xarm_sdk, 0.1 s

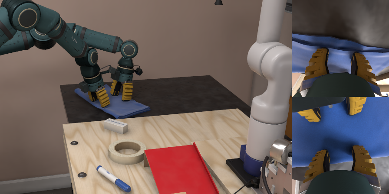R 610 82 1, 26 10 -96, 38 -92 0, 54. L 702 120 0, -20 -9 -98, 39 -92 0, 54. Camera 366 -1428 629, 26 89 -37, 96 -27 3
right.set_servo_cartesian([610.1, 81.9, 1.1, 179.8, -16.0, 22.6])
right.set_gripper_position(522)
left.set_servo_cartesian([701.7, 119.8, 0.3, 179.7, 12.8, 22.7])
left.set_gripper_position(531)

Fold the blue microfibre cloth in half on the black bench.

right.set_servo_cartesian([611.1, 81.6, -1.9, 179.8, -16.0, 22.6])
right.set_gripper_position(509)
left.set_servo_cartesian([701.7, 119.8, -2.6, 179.8, 12.9, 22.7])
left.set_gripper_position(518)
